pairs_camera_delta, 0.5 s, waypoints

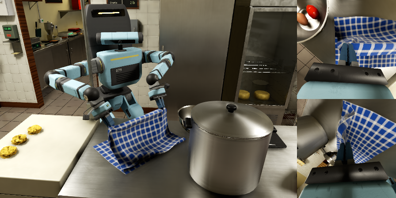R -193 125 1103, 51 85 12, -78 40 49, 2. L 78 42 1323, 31 94 -13, -84 21 -50, 3. Camera 757, 0 -92 -40

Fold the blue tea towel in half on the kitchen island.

R: position x=-28 y=+39 z=+52 rotation rx=-5.3 ry=-29.8 rz=+5.8 grip=-2 | L: position x=-26 y=+36 z=+48 rotation rx=+7.8 ry=-6.1 rz=+3.0 grip=+2
